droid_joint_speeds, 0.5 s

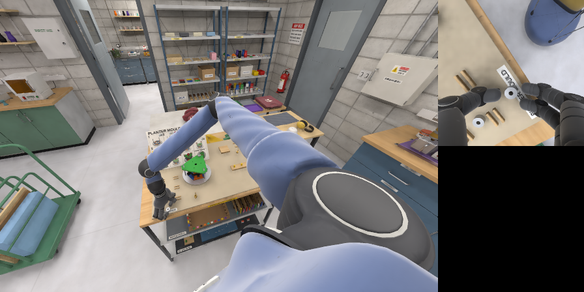R joints 84 28 -119 107 -60 -14 47, 637 -109 876, 1 0 -100, -48 88 0, 33, tips 0 -29 159, 15 27 160, -15 27 160. Torso joints 913. Base. Camera 122 -62 1738, 57 -50 -65, -66 -75 0

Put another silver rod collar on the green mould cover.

[0.00, 0.00, 0.00, 0.00, 0.00, 0.00, 0.00, 0.86, 0.000, 0.012, 0.000, 0.000, -0.014, 0.000, 0.000, -0.014, 0.000, 0.000, 0.000, 0.000, 0.000]
